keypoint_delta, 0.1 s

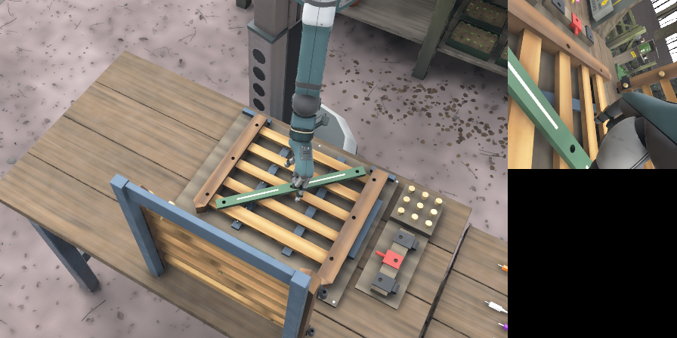R 104 1319 778, -33 94 -7, 23 1 -97, 70, tips 15 -12 123, 15 103 125, 6 44 74. Base. Camera 1397, 0 85 53, 100 0 0

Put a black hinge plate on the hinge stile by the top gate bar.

R490500489526506488504502519t500515500i500489501m500500500 B500500500
